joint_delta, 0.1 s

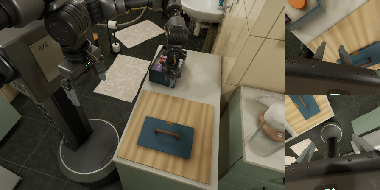R joints 131 19 -85 121 -84 43 -165, 371 -109 460, 0 0 -100, 0 -100 0, 110. L joints 97 47 -112 113 -73 -1 31, 469 329 148, 0 0 -100, 84 -54 0, 40. Torso joints 771. Camera 692 -347 868, -32 56 -77, 86 51 0

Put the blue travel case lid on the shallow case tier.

L496431492460518510459500
